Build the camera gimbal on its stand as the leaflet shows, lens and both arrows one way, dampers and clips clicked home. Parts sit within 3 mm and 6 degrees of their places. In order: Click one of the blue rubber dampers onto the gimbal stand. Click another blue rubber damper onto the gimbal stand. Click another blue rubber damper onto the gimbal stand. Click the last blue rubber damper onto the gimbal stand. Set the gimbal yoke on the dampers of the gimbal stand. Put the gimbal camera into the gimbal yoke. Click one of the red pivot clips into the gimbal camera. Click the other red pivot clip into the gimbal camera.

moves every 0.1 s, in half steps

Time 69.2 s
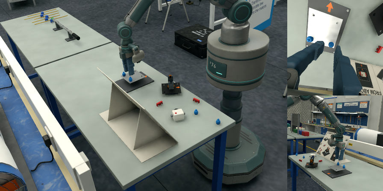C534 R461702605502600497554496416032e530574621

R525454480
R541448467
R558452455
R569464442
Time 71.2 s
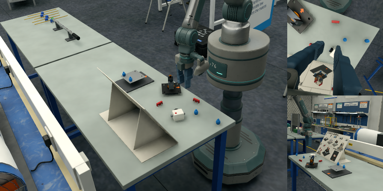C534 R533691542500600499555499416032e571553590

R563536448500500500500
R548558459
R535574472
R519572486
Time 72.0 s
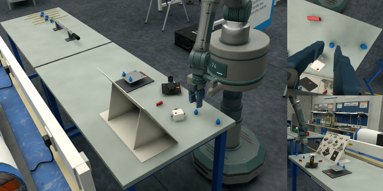C534 R544713533500600500555500416032e570566573

R501500503500500500500
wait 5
R500498504
hold
hold
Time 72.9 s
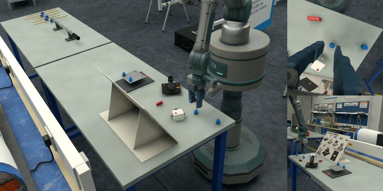C534 R543713533500600500555500416032e570566573

hold
R499500502
R499502502
R499508502
R498514499
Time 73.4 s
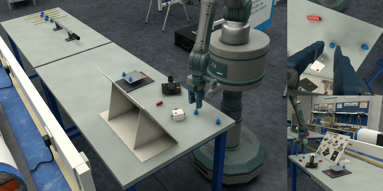C534 R543714533500600500555500416032e569567573

R497520498
R498524496
R497526498
R497526501
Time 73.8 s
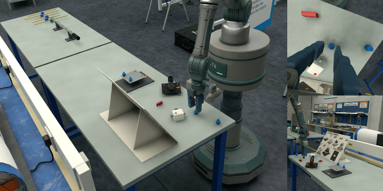C534 R542720532500600500555500416032e567571570

R499522502
R501516503
R501510503
R501504503
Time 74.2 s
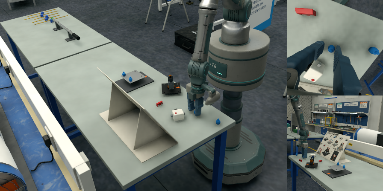C534 R542724532500600500555500416032e566574568

R501500503
hold
hold
R501498503500500500495
hold
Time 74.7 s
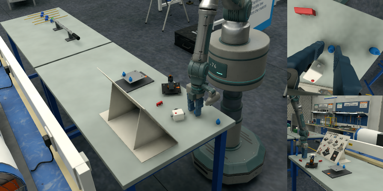C534 R542725532500600500555500416031e566575568

hold
R501498503
R500498504500500500496
hold
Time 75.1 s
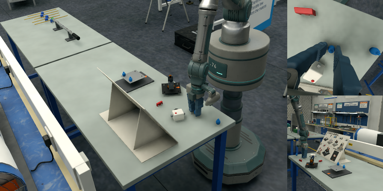C534 R542725532500600500555500416023e565575568

hold
hold
R501498503500500500496
hold
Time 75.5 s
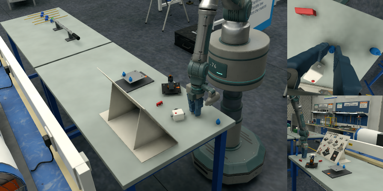C534 R542725532500600500555500416019e565575568

hold
hold
R501498503500500500490
hold
hold
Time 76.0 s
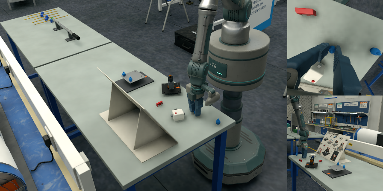C534 R542725533500600500555500416018e565575568

hold
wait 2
R502490501
R502478501
R501458503
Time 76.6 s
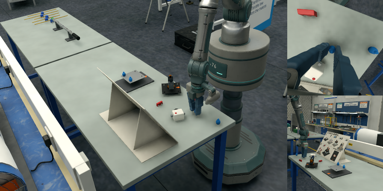C534 R542722532500600500555500416018e566574568

R501440503498500499500
R500420504
R498406506
R489402517
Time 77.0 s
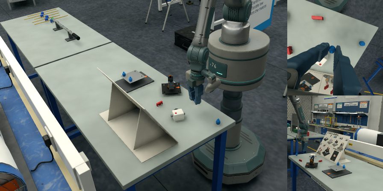C534 R542704533500600499555499416018e571562576

R477412532500500500500
R460436555
R447460570
R441478579
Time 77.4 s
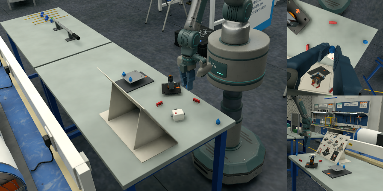C534 R532692545501600499555498416018e571553589

R440490580
R440496580
R437498581
R436498583500500500500
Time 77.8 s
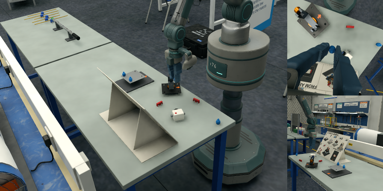C534 R519692562501600499555498416018e565552598

R438498584
R439498585
R440498583
R440496583
